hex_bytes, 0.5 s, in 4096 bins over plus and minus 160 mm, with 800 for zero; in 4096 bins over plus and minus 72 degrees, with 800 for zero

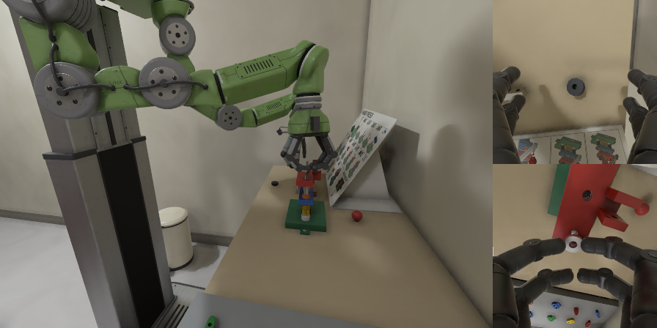R 142 188 535, 1 100 -8, 100 0 8, 14, tips 18 -16 131, 18 14 131, -18 10 129, -18 -9 129. L 212 286 999, 0 100 0, 43 0 90, 118, tips 19 66 147, 18 -68 147, -18 -68 147, -18 69 147. Base. Camera 345, -2 28 96, 100 6 0

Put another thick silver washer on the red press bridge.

81C7F7911800800800FFF80080080080080080080080080080080080080380184480080080054D7FF7A38048008EC8048008F3804800714804800800800
